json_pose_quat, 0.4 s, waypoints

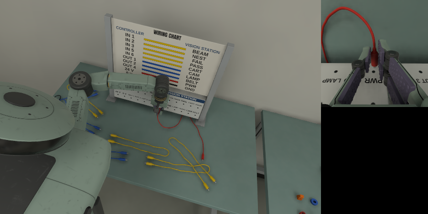R 713 -232 71, 17 0 -98, 0 100 0, 12. Base. Camera -104 -335 1041, 66 8 -75, 25 -96 12
{"arm": {"position": [0.713, -0.232, 0.071], "rotation": [0.088, 0.001, 0.996, -0.001], "gripper": 0.012}, "base": [0.000, 0.000, 0.000]}

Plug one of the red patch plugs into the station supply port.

{"arm": {"position": [0.722, -0.234, 0.072], "gripper": 0.000}}
